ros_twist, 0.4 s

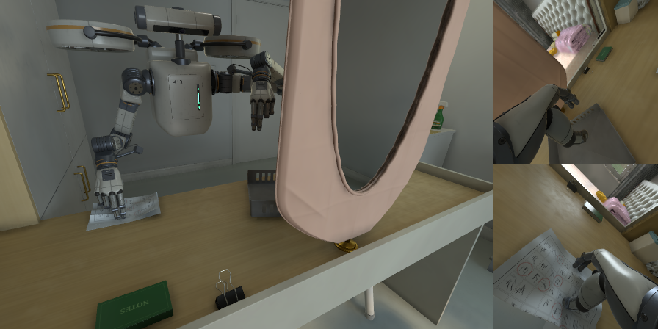R 312 -295 15, 0 0 -100, 100 1 0, 63, tips 15 8 125, 23 86 125, 6 86 125, -10 40 66, -22 39 59. L 422 146 284, 1 -1 -100, -89 45 -1, 54, tips 15 -12 124, 24 -82 126, 6 -82 125, -10 -40 66, -21 -39 59. Camera 1089 -229 438, -83 43 -36, 45 89 2

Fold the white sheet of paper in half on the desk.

right_twist: {linear: {x: -0.015, y: 0.081, z: 0.000}, angular: {x: -0.01, y: 0.00, z: 0.09}}
right_gripper: {position: 0.063}
right_thumb: {thumb_x: 0.000, thumb_y: 0.000, thumb_z: 0.000}
right_index: {index_x: 0.000, index_y: 0.000, index_z: 0.000}
right_middle: {middle_x: 0.000, middle_y: 0.000, middle_z: 0.000}
right_ring: {ring_x: 0.000, ring_y: 0.000, ring_z: 0.000}
right_little: {little_x: 0.000, little_y: 0.000, little_z: 0.000}
left_twist: {linear: {x: 0.000, y: 0.000, z: 0.000}, angular: {x: 0.00, y: 0.00, z: 0.00}}
left_gripper: {position: 0.054}
left_thumb: {thumb_x: 0.000, thumb_y: 0.000, thumb_z: 0.000}
left_index: {index_x: 0.000, index_y: 0.000, index_z: 0.000}
left_middle: {middle_x: 0.000, middle_y: 0.000, middle_z: 0.000}
left_ring: {ring_x: 0.000, ring_y: 0.000, ring_z: 0.000}
left_little: {little_x: 0.000, little_y: 0.000, little_z: 0.000}
